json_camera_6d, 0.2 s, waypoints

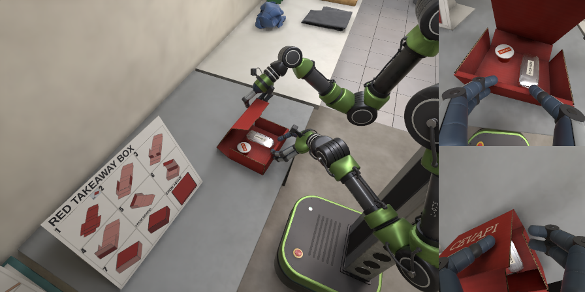R 136 -166 1097, -27 58 76, 78 -33 53, 48, tips 0 -33 129, 12 32 131, -12 32 130. L 221 1 1011, -66 15 74, 40 -75 52, 58, tips 0 37 145, 12 -31 145, -12 -44 147. Base. Camera 847, 0 -65 -76
{"right": {"position": [0.136, -0.166, 1.097], "rotation": [-0.561, -0.742, 0.368, 0.782, -0.329, 0.530], "gripper": 0.048, "thumb": [0.000, -0.033, 0.129], "index": [0.012, 0.032, 0.131], "middle": [-0.012, 0.032, 0.130]}, "left": {"position": [0.221, 0.001, 1.011], "rotation": [-0.633, -0.638, -0.437, 0.404, -0.755, 0.517], "gripper": 0.058, "thumb": [0.000, 0.037, 0.145], "index": [0.012, -0.031, 0.145], "middle": [-0.012, -0.044, 0.147]}, "base": [0.000, 0.000, 0.000]}

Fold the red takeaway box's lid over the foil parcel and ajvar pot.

{"right": {"position": [0.140, -0.149, 1.110], "rotation": [-0.624, -0.750, 0.219, 0.656, -0.351, 0.668], "gripper": 0.048, "thumb": [0.000, -0.033, 0.130], "index": [0.012, 0.032, 0.130], "middle": [-0.012, 0.032, 0.130]}, "left": {"position": [0.222, 0.008, 1.017], "rotation": [-0.645, -0.637, -0.422, 0.400, -0.752, 0.523], "gripper": 0.076, "thumb": [0.000, 0.046, 0.146], "index": [0.012, -0.046, 0.146], "middle": [-0.012, -0.046, 0.147]}, "base": [0.000, 0.000, 0.000]}
